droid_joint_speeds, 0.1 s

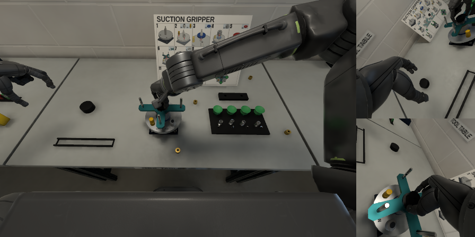R joints 114 20 -110 121 67 -52 72, 418 61 133, -1 -1 -100, 75 66 -1, 19, tips 12 18 105, 13 62 106, 6 36 55, -8 33 50, -18 33 45. L joints 125 103 -99 121 100 -78 -4, 381 400 221, 0 0 -100, -91 42 0, 64, tips 12 -1 105, 20 -78 105, 5 -78 105, -9 -34 56, -18 -33 50. Torso joints 687. Base. Head 0 57. Camera 122 3 494, 54 0 -84, 0 -100 0

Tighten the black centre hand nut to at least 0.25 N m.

[-0.01, -0.01, 0.00, -0.01, 0.00, 0.00, 0.00, 0.95, 0.000, 0.000, 0.000, 0.000, 0.000, 0.000, 0.000, 0.000, 0.000, 0.000, 0.000, 0.000, 0.000, 0.000, 0.000, 0.00, 0.00, -0.01, -0.01, 0.00, 0.01, -0.01, 0.20, 0.000, 0.000, 0.000, 0.000, 0.000, 0.000, 0.000, 0.000, 0.000, 0.000, 0.000, 0.000, 0.000, 0.000, 0.000, 0.001, 0.000, 0.000, 0.00, 0.00, 0.00]
